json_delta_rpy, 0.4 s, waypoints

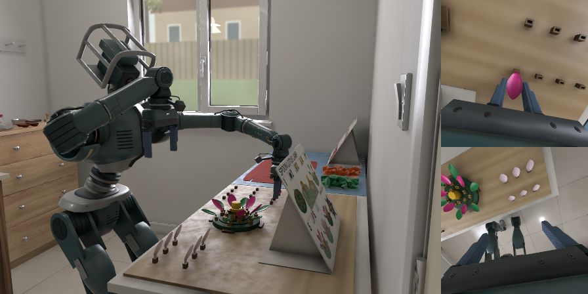R 377 -178 295, 0 0 -100, 0 -100 0, 110. L 550 325 53, -7 -1 -100, -17 99 0, 31. Base. Camera 1065 -1068 496, -48 86 -17, 88 48 0

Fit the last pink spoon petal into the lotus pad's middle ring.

{"left": {"position": {"x": -0.3, "y": -10.1, "z": 54.7}, "rotation": {"roll": 0.0, "pitch": 0.0, "yaw": 13.6}, "grip": 0.24}, "base": {"forward": -0.1, "left": 0.1, "turn_left": 0.0}}
